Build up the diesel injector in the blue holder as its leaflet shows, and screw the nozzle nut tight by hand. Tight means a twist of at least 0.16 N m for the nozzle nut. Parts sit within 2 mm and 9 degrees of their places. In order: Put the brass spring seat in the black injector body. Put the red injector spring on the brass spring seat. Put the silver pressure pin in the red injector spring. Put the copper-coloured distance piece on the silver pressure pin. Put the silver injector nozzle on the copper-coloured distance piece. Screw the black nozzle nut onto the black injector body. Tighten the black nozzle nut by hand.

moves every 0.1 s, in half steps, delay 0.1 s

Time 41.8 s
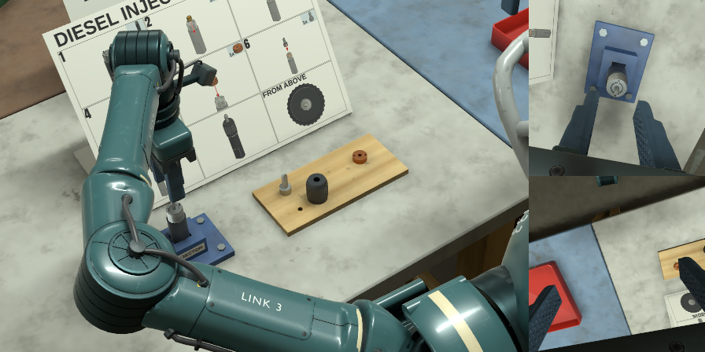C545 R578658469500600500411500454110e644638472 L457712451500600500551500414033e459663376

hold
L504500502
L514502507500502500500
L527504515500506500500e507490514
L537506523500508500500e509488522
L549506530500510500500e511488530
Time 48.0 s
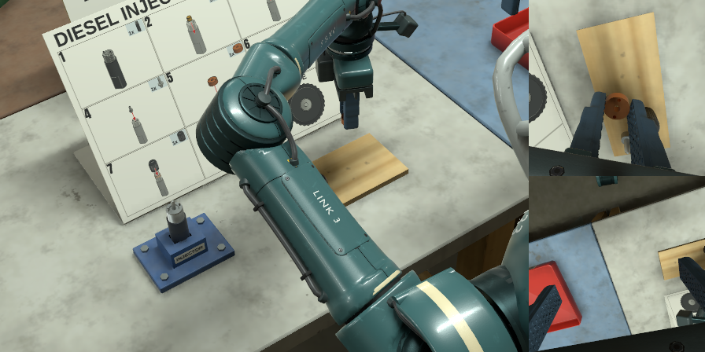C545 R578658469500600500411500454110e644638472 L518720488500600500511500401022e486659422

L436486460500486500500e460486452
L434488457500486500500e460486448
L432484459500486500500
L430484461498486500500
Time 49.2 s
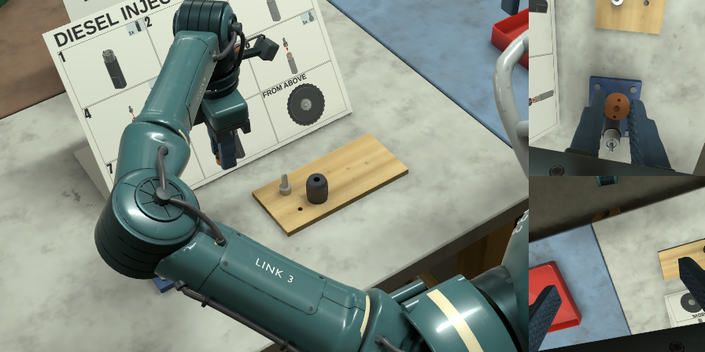C545 R578658469500600500411500454110e644638472 L473710461500600500541500409022e464658388

L432488461500486500500
L436494462498488500500
L453514472498490500500
L473532483500494502500
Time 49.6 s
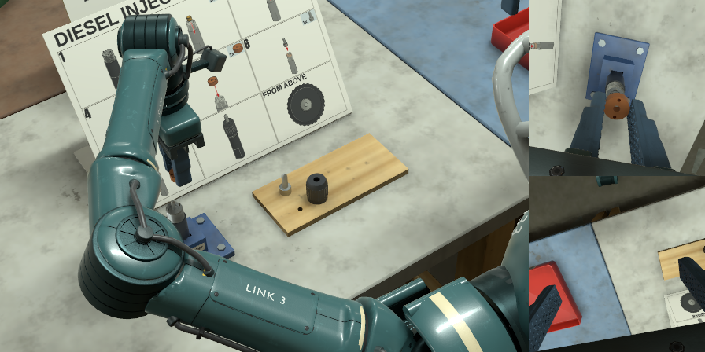C545 R578658469500600500411500454110e644638472 L459708452500600500550500413022e460660378

L488532492500498502500
L498524498
L502518500
L500512500
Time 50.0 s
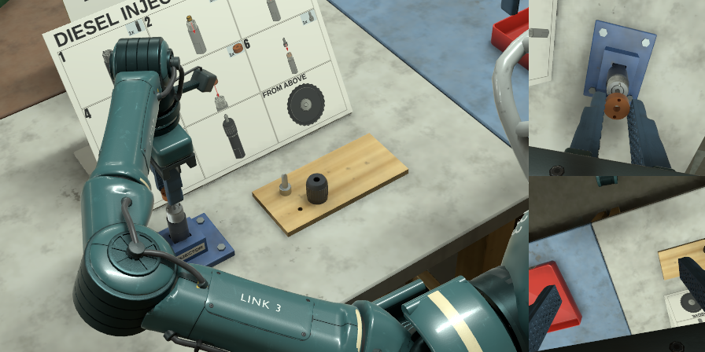C545 R578658469500600500411500454110e644638472 L457715451500600500552500414022e458663376

hold
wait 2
L500502500
L502504500
L502504500
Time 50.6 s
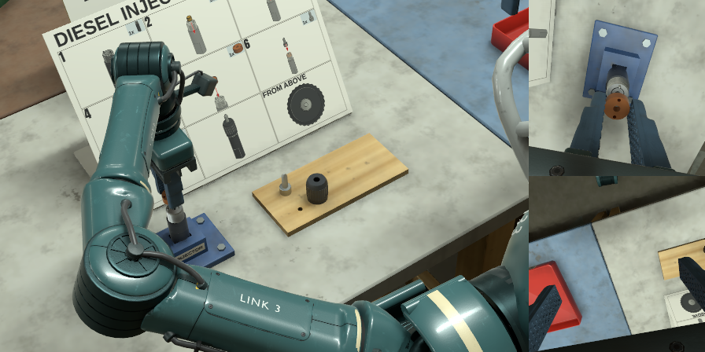C545 R578658469500600500411500454110e644638472 L457716451500600500552500414022e458664376

L500504500
hold
hold
hold
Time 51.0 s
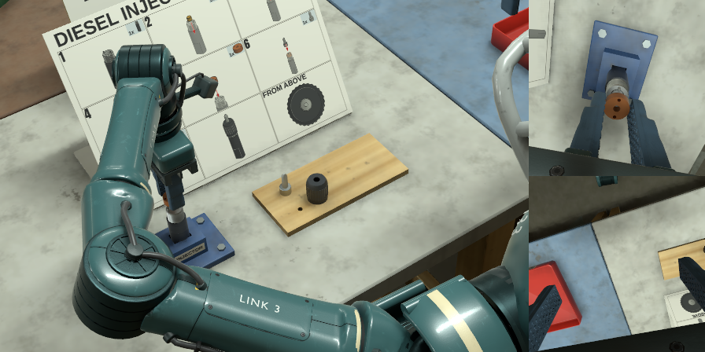C545 R578658469500600500411500454110e644638472 L457717451500600500552500414022e458664376

L502500500500498500500
L502502500
L500504500
L500504500
L502504500
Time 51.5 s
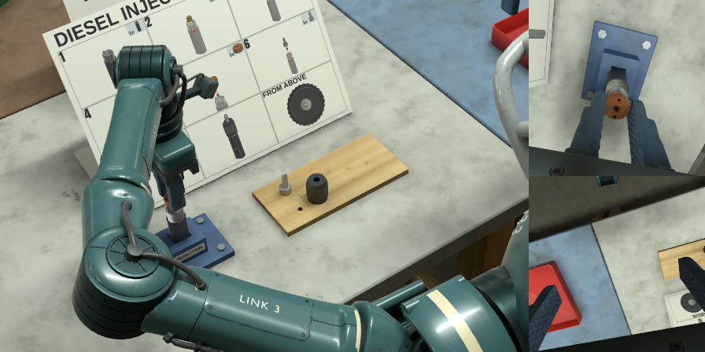C545 R578658469500600500411500454110e644638472 L457717451500600500552500415022e458664376

L502504500
L500504500
L500506500
L500506500
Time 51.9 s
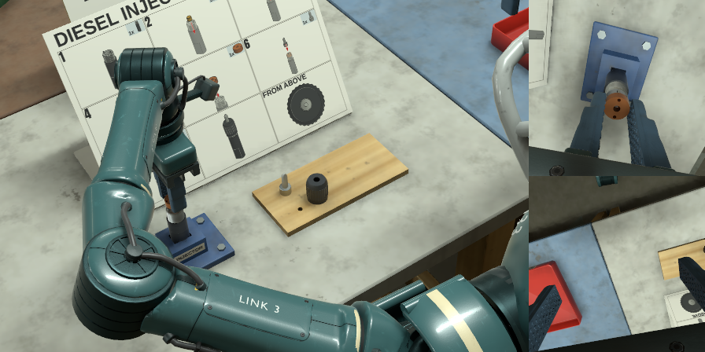C545 R578658469500600500411500454110e644638472 L457718451500600500552500415022e458665376

L500504500
hold
hold
L498500500
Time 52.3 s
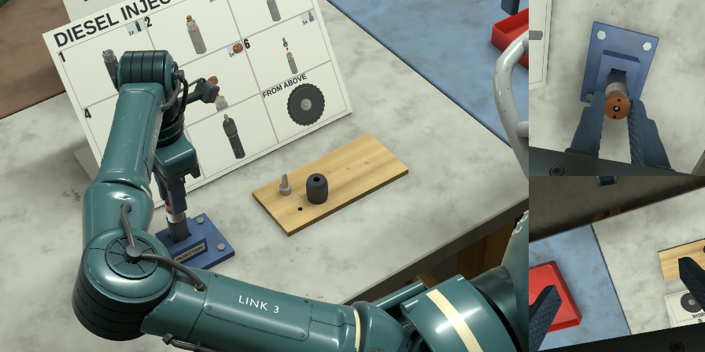C545 R578658469500600500411500454110e644638472 L457719451500600500552500415022e458665376

L498502500
hold
L500502500
L500502500
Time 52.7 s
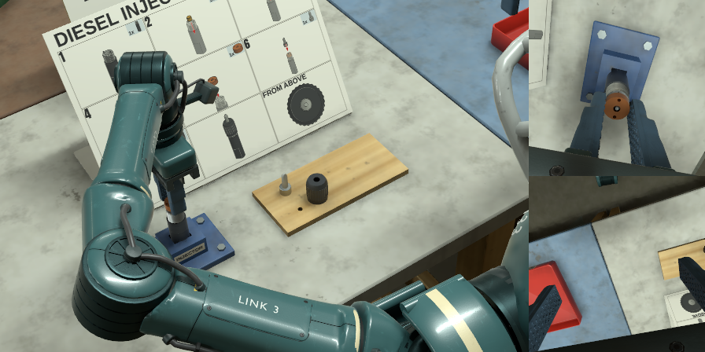C545 R578658469500600500411500454110e644638472 L457719451500600500552500415022e457665376

L500504500
hold
L500502500
L500502500
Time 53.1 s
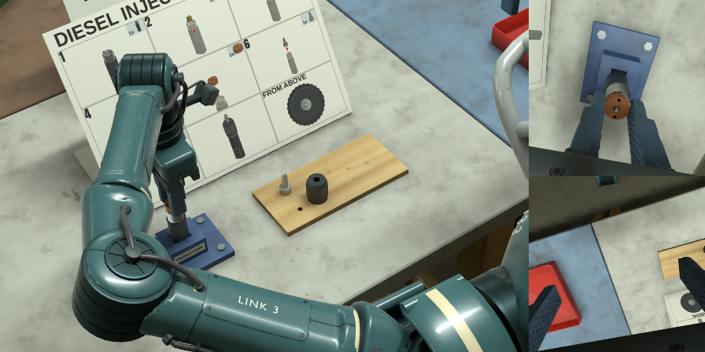C545 R578658469500600500411500454110e644638472 L457720451500600500552500415022e457665376

L500504500
hold
L500502500
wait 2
L500502500
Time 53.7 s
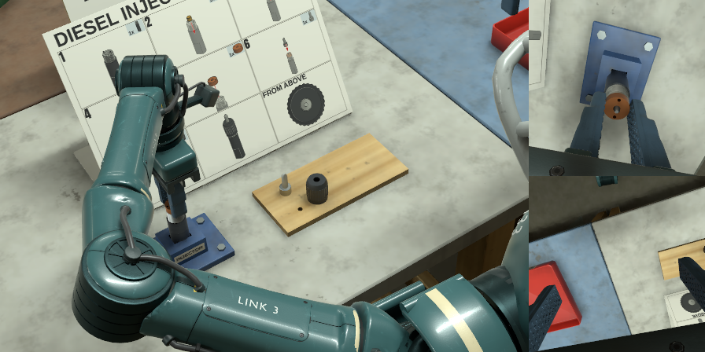C545 R578658469500600500411500454110e644638472 L457721451500600500552500415022e457666376

L500504500
hold
L500506500
hold
L500508500
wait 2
L500504500500500500515
L500502500500500500508
L500496500
L500486500e504488500
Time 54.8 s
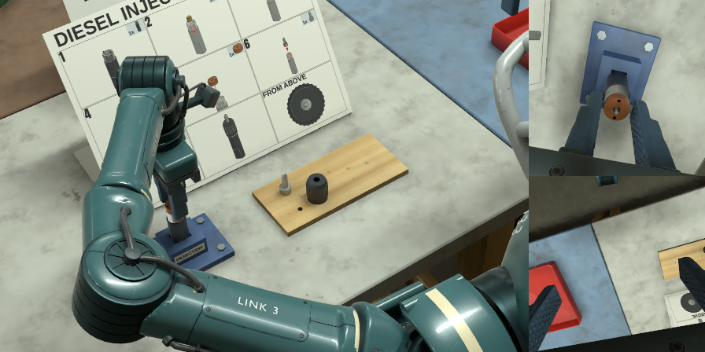C545 R578658469500600500411500454110e644638472 L457721451499600500552500415030e457666376

L500478500
L500476500500502500500
L500474500
L500474500
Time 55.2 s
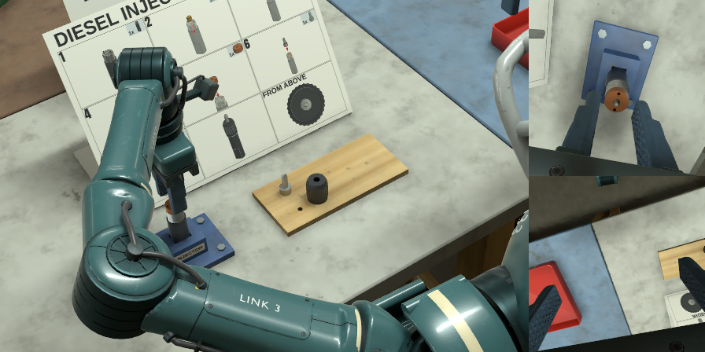C545 R578658469500600500411500454110e644638472 L457717451499600500552500414030e458664376

L500478500
L500486500
L500494500
hold
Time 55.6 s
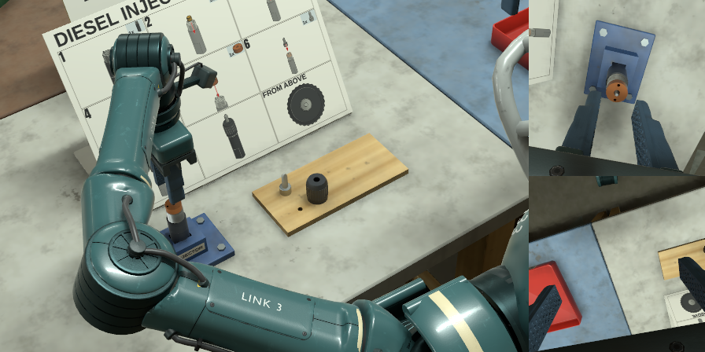C545 R578658469500600500411500454110e644638472 L457712451499600500552500414030e459662376

hold
L508502506
L516504511
L529506519
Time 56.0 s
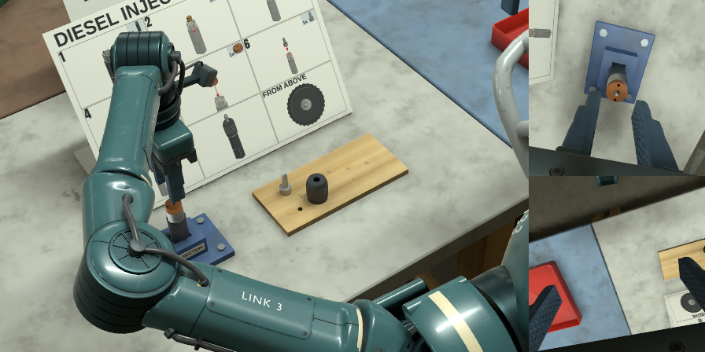C545 R578658469500600500411500454110e644638472 L458712451499600500552500414030e459662376

L539506526
L549508534
L556512540e518486543
L560512542e520486545
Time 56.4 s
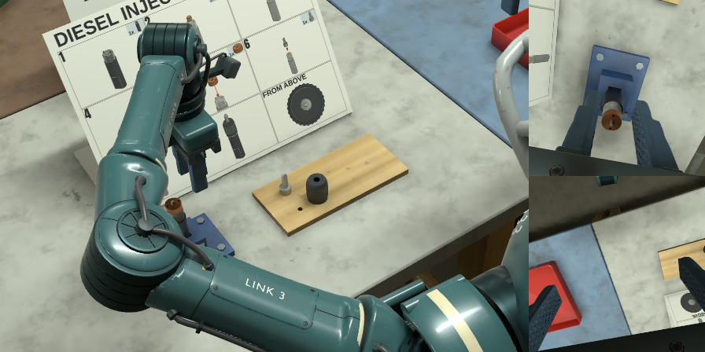C545 R578658469500600500411500454110e644638472 L466714457499600500552500414030e460661382

L560510540e520490545
L560510540e520492545
L560510540e524492549
L562512538e526494547
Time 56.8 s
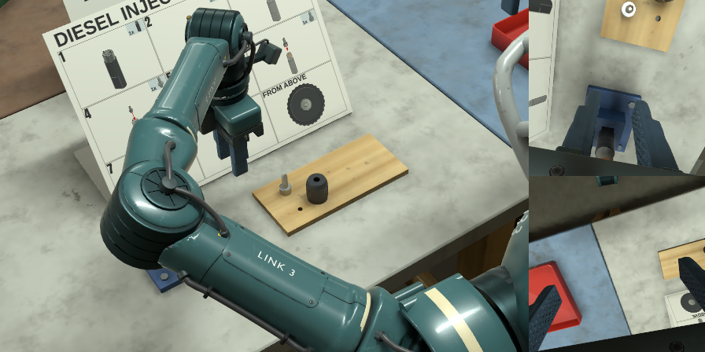C545 R578658469500600500411500454110e644638472 L479716466499600500552500414030e465658392

L560516538e526498545
L549530532e520506541
L537546525e513514536
L521552515e505518524
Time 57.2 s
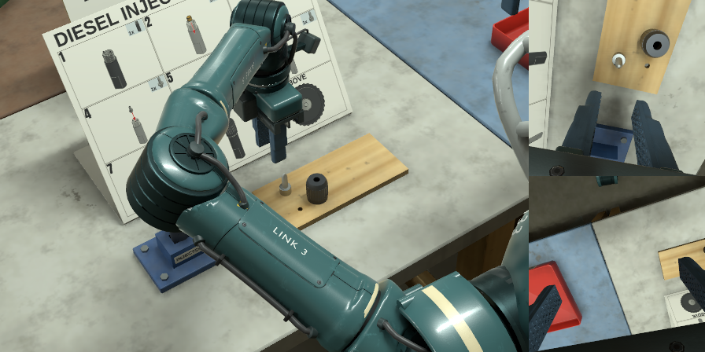C545 R578658469500600500411500454110e644638472 L492721474499600500552500414030e470658403

L506550506e496518512
L500538500e494514504
L498524498e496510500
L500512498e498504500
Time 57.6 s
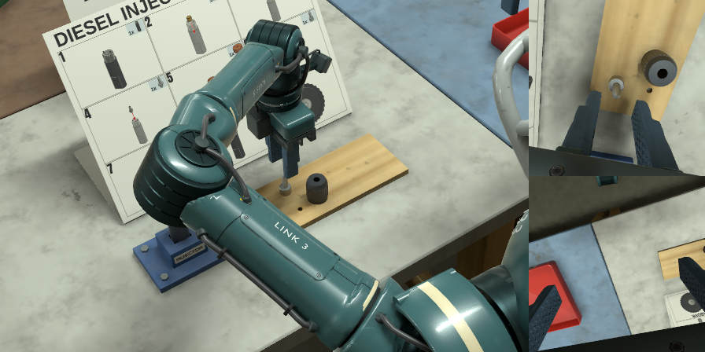C545 R578658469500600500411500454110e644638472 L495731476499600500552500414030e471662407

hold
hold
hold
L500502502500500498497
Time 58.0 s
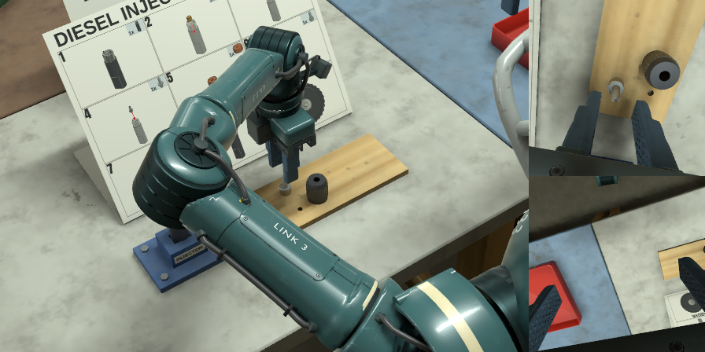C545 R578658469500600500411500454110e644638472 L495733476499600500552500414030e470662407

L500506502
L500510502
L500514500
L500520500
